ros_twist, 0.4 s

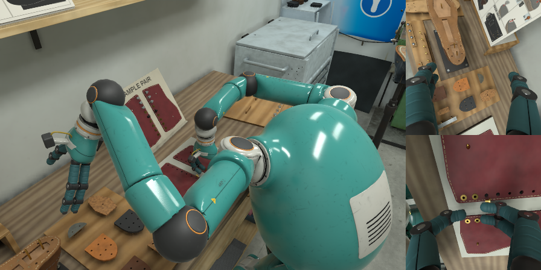R 284 176 865, 0 0 -100, 96 27 0, 22, tips 0 -20 130, 12 19 131, -12 19 131. L 244 625 1129, 20 54 -82, 98 -7 19, 126, tips 0 75 145, 12 -74 147, -12 -74 147. Base. Camera -338 676 1611, 64 -50 -58, -62 -79 0

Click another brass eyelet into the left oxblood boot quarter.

right_twist: {linear: {x: 0.030, y: -0.001, z: -0.006}, angular: {x: 0.00, y: 0.00, z: 0.23}}
right_gripper: {position: 0.022}
right_thumb: {thumb_x: 0.000, thumb_y: 0.000, thumb_z: 0.000}
right_index: {index_x: 0.000, index_y: 0.000, index_z: 0.000}
right_middle: {middle_x: 0.000, middle_y: 0.000, middle_z: 0.000}
left_twist: {linear: {x: 0.000, y: 0.000, z: 0.000}, angular: {x: 0.00, y: 0.00, z: 0.00}}
left_gripper: {position: 0.126}
left_thumb: {thumb_x: 0.000, thumb_y: 0.000, thumb_z: 0.000}
left_index: {index_x: 0.000, index_y: 0.000, index_z: 0.000}
left_middle: {middle_x: 0.000, middle_y: 0.000, middle_z: 0.000}
cmd_vel: {linear: {x: 0.000, y: 0.000}, angular: {z: 0.000}}
